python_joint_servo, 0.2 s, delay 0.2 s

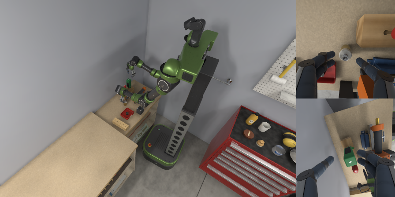R joints -9 17 94 -17 -75 -156, 625 -164 1014, 0 0 -100, -96 28 0, 57, tips 0 -38 145, 12 36 146, -12 37 147. L joints -11 21 57 41 -78 86, 561 52 827, -1 0 -100, -12 -99 0, 51, tips 0 35 145, 12 -34 146, -12 -34 146. Torso joints 750. Base. Camera -116 1002 2218, 25 -60 -76, -88 -47 8
right.servo_j([-0.162, 0.305, 1.649, -0.292, -1.315, -2.714])
right.gripper.move(0.057)
right.move_thumb(0.000, -0.038, 0.145)
right.move_index(0.012, 0.036, 0.146)
right.move_middle(-0.012, 0.037, 0.147)
left.servo_j([-0.200, 0.370, 1.000, 0.710, -1.370, 1.505])
left.gripper.move(0.051)
left.move_thumb(0.000, 0.035, 0.145)
left.move_index(0.012, -0.034, 0.146)
left.move_middle(-0.012, -0.034, 0.146)
torso.move(0.750)
base.move(0.000, 0.000, 0.000)

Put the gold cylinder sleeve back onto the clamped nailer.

right.gripper.move(0.058)
right.move_index(0.012, 0.037, 0.146)
left.servo_j([-0.199, 0.419, 0.810, 0.739, -1.258, 1.399])
left.gripper.move(0.040)
left.move_thumb(0.000, 0.028, 0.145)
left.move_index(0.012, -0.027, 0.146)
left.move_middle(-0.012, -0.027, 0.146)
